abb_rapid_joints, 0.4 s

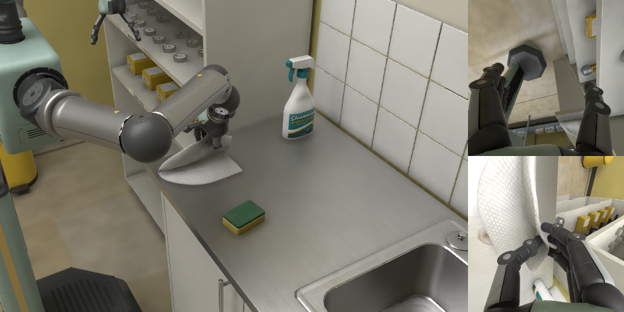R joints 126 73 -123 116 -59 32 49, 472 -258 1012, 6 56 -82, -5 83 56, 5, tips 0 -13 145, 23 1 147, 0 10 149, -23 1 146. L joints 153 55 -135 115 -83 40 -66, 427 321 1108, -5 -13 -99, 90 -43 0, 126, tips 0 76 145, 23 -74 147, 0 -74 147, -23 -74 147. Torso joints 701. Camera -122 -1430 1875, 41 71 -58, 86 -50 0
T_ROB_R: MoveAbsJ [126.2,72.8,-122.5,115.8,-58.8,31.9,48.9], vmax, fine, tool0;
T_ROB_R: g_MoveTo 5.2;
T_ROB_R: Set_thumb [0.0,-13.4,145.3];
T_ROB_R: Set_index [23.0,1.2,147.2];
T_ROB_R: Set_middle [0.0,9.5,149.1];
T_ROB_R: Set_ring [-23.0,1.5,145.6];
T_ROB_L: MoveAbsJ [153.3,55.5,-135.2,115.4,-83.2,40.0,-66.0], vmax, fine, tool0;
T_ROB_L: g_MoveTo 126.1;
T_ROB_L: Set_thumb [0.0,75.7,144.9];
T_ROB_L: Set_index [23.0,-74.0,146.6];
T_ROB_L: Set_middle [0.0,-74.0,146.6];
T_ROB_L: Set_ring [-23.0,-74.0,146.6];
Set_torso [700.8];

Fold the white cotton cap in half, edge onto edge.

T_ROB_R: MoveAbsJ [118.8,77.0,-125.0,104.5,-52.3,47.2,35.3], vmax, fine, tool0;
T_ROB_R: g_MoveTo 0.0;
T_ROB_R: Set_thumb [0.0,-5.7,142.5];
T_ROB_R: Set_index [23.0,-3.0,145.3];
T_ROB_R: Set_middle [0.0,0.4,145.4];
T_ROB_R: Set_ring [-23.0,1.6,145.5];
T_ROB_L: MoveAbsJ [153.2,55.4,-135.2,115.3,-83.2,40.0,-66.0], vmax, fine, tool0;
